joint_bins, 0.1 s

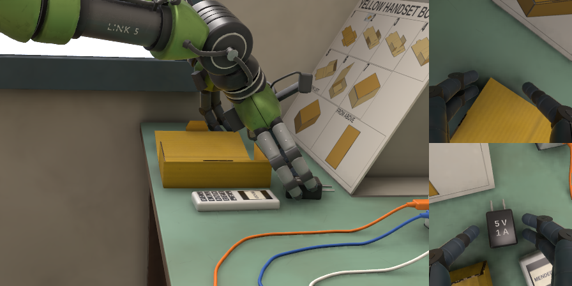R joints -23 -1 82 21 -39 100, 546 -59 24, 51 -21 -83, -22 -97 11, 58, tips 0 -38 145, 12 37 146, -12 37 146. L joints 7 -10 91 47 -51 82, 512 215 27, 41 9 -91, 46 -88 12, 60, tips 0 39 146, 12 -38 147, -12 -38 146. Torso joints 743. Base. Camera 281 -893 293, 16 95 -25, 99 -16 4

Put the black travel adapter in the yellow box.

128 128 128 128 128 128 119 128 128 128 128 128 128 128 128 128 128 128 128 128 128 128 121 128 128 128 128 128 128 128 128 128 128 128 128 128
